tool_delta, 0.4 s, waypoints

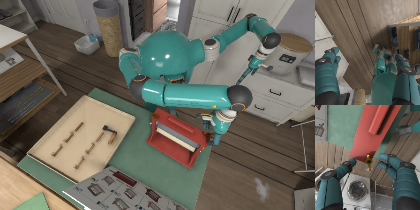R 233 545 254, 0 100 0, 6 1 100, 52, tips 0 -35 146, 12 34 146, -12 34 147. L 554 600 655, 0 100 0, -76 0 -65, 126, tips 0 75 145, 12 -74 147, -12 -74 147. Base. Camera 782, 4 81 58, 100 -5 0

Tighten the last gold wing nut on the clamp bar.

R500500500500500500488t500507500i500494500m500492500 L500500500 B500500500
